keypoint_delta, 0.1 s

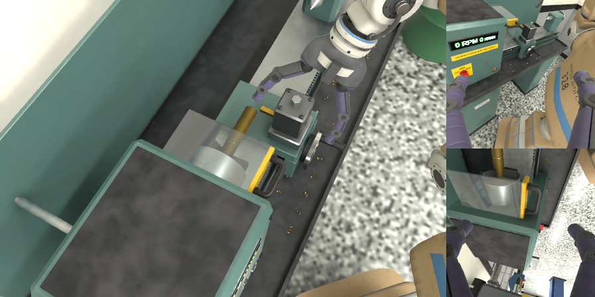R 104 580 343, -37 90 -23, 86 24 -46, 120, tips 0 -68 146, 0 68 147. L 236 555 -169, -21 39 90, 90 -28 34, 126, tips 0 75 146, 0 -74 147. Camera 1900, -2 90 44, 100 2 0

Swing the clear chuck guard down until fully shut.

done
